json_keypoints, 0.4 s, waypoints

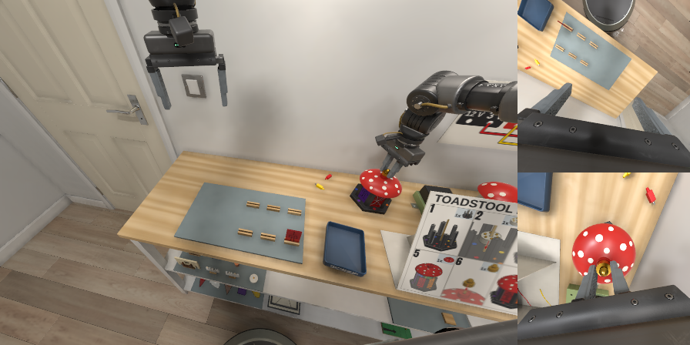R 560 -525 159, 0 0 -100, 99 11 0, 24. L 549 71 452, 0 0 -100, 0 100 0, 110. Base. Camera 131 -11 630, 71 -9 -70, -13 -99 0
{"right": {"points": [560.0, -524.8, 278.9, 537.6, -527.0, 158.9, 581.7, -522.1, 158.8]}, "left": {"points": [548.6, 71.3, 571.9, 548.6, 136.3, 451.9, 548.6, 6.3, 451.9]}, "base": [0.0, 0.0, 0.000]}

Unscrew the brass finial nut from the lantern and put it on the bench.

{"right": {"points": [560.0, -525.2, 279.7, 530.1, -528.4, 159.7, 589.1, -521.4, 159.6]}, "left": {"points": [548.8, 71.2, 572.0, 548.8, 136.2, 452.0, 548.8, 6.2, 452.0]}, "base": [0.1, 0.0, 0.000]}
